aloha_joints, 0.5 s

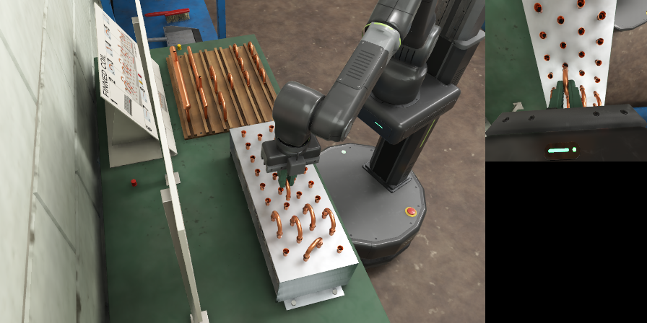R joints -21 45 63 0 72 -48, 639 154 188, 0 0 -100, -93 36 0, 9. Torso joints 456. Base. Camera 1034 532 926, -37 -50 -78, -81 58 1
[-0.368, 0.778, 1.101, -0.002, 1.263, -0.835, 0.08, 0.456, 0.000, 0.000, 0.000]

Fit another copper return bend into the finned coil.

[-0.369, 0.793, 1.115, 0.001, 1.231, -0.835, 0.00, 0.456, 0.000, 0.000, 0.000]
